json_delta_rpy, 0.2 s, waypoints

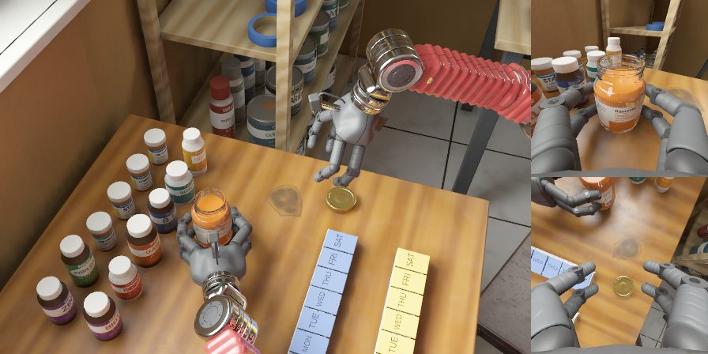R 587 -425 130, 35 16 -92, 40 -91 -1, 64, tips 19 -40 141, 18 40 141, -18 40 141, -18 -40 141. L 754 -290 48, 46 -86 -22, -88 -47 0, 62, tips 18 39 146, 18 -39 147, -18 -38 146, -18 38 146. Camera 464 259 885, 21 -62 -76, -95 -32 0

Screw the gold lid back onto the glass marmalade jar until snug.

{"right": {"position": {"x": -29.5, "y": -20.9, "z": -33.2}, "rotation": {"roll": -5.7, "pitch": 11.8, "yaw": -3.7}, "thumb": {"thumb_x": 0.0, "thumb_y": 0.1, "thumb_z": -0.3}, "index": {"index_x": 0.0, "index_y": -0.5, "index_z": -0.7}, "middle": {"middle_x": 0.0, "middle_y": -0.1, "middle_z": 0.1}, "ring": {"ring_x": 0.0, "ring_y": 0.4, "ring_z": -0.4}}, "left": {"position": {"x": 0.2, "y": -0.1, "z": 0.2}, "rotation": {"roll": -0.1, "pitch": -0.1, "yaw": 0.0}, "grip": 0.38, "thumb": {"thumb_x": 0.0, "thumb_y": -36.6, "thumb_z": -11.6}, "index": {"index_x": 0.0, "index_y": 50.0, "index_z": -21.9}, "middle": {"middle_x": 0.0, "middle_y": 48.0, "middle_z": -18.0}, "ring": {"ring_x": 0.0, "ring_y": -49.7, "ring_z": -20.5}}}
